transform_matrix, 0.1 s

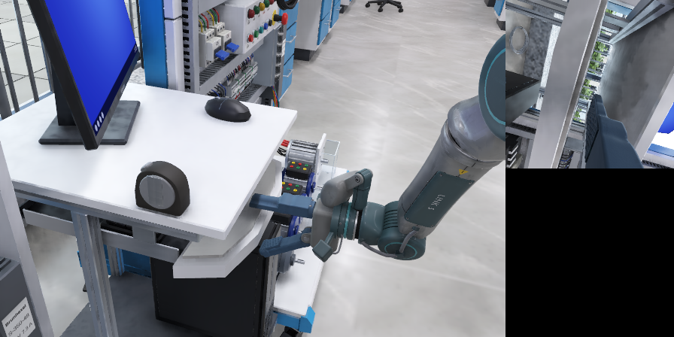R 769 -33 37, 70 71 -4, 2 3 100, 90. Camera 192 294 512, 75 -41 -52, -45 -89 4
matrix: -0.712 0.022 0.702 0.769 0.702 0.034 0.711 -0.033 -0.009 0.999 -0.039 0.037; gripper: 0.090

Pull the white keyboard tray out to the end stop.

matrix: -0.704 0.021 0.710 0.781 0.710 0.025 0.703 -0.021 -0.003 0.999 -0.033 0.036
